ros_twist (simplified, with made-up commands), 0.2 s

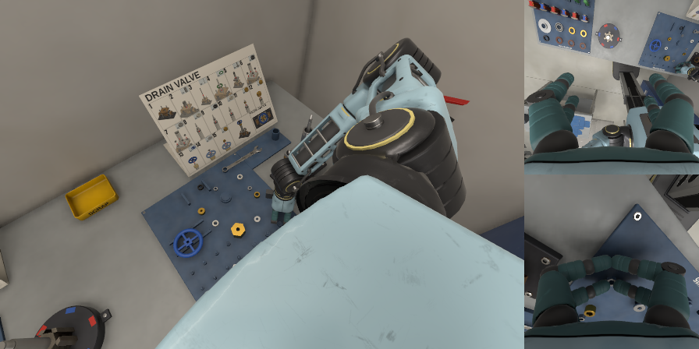R 239 -345 -4, 0 0 -100, -47 88 0, 0, tips 19 -7 108, 19 7 108, -19 10 109, -19 -10 109. L 394 240 641, 0 0 -100, 0 -100 0, 100, tips 19 58 131, 19 -58 131, -19 -58 131, -19 58 131. Base. Head -52 58. Camera 95 -55 728, 33 -42 -85, -79 -61 0

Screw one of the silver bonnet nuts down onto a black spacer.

right_twist: {linear: {x: 0.000, y: 0.000, z: 0.048}, angular: {x: 0.00, y: 0.00, z: 0.00}}
right_gripper: {position: 0.000}
right_thumb: {thumb_x: 0.000, thumb_y: 0.000, thumb_z: 0.000}
right_index: {index_x: 0.000, index_y: 0.000, index_z: 0.000}
right_middle: {middle_x: 0.000, middle_y: 0.000, middle_z: 0.000}
right_ring: {ring_x: 0.000, ring_y: 0.000, ring_z: 0.000}
left_twist: {linear: {x: 0.000, y: 0.000, z: 0.000}, angular: {x: 0.00, y: 0.00, z: 0.00}}
left_gripper: {position: 0.100}
left_thumb: {thumb_x: 0.000, thumb_y: 0.000, thumb_z: 0.000}
left_index: {index_x: 0.000, index_y: 0.000, index_z: 0.000}
left_middle: {middle_x: 0.000, middle_y: 0.000, middle_z: 0.000}
left_ring: {ring_x: 0.000, ring_y: 0.000, ring_z: 0.000}
cmd_vel: {linear: {x: 0.000, y: 0.000}, angular: {z: 0.00}}
head: {pan: 0.00, tilt: 0.00}
